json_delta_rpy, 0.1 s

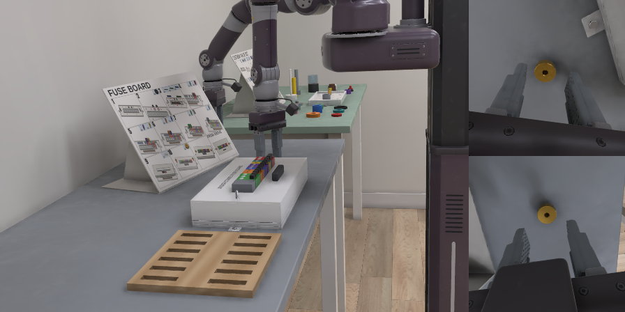R 561 -377 70, -1 0 -100, -5 -100 0, 48. L 321 -70 46, 0 1 -100, 62 78 1, 48. Base. Camera -21 1541 427, 26 -94 -22, -97 -25 -6

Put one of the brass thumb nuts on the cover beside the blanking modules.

{"right": {"position": {"x": 0.6, "y": 0.5, "z": -11.4}}, "left": {"position": {"x": 0.3, "y": 0.0, "z": -6.5}}}
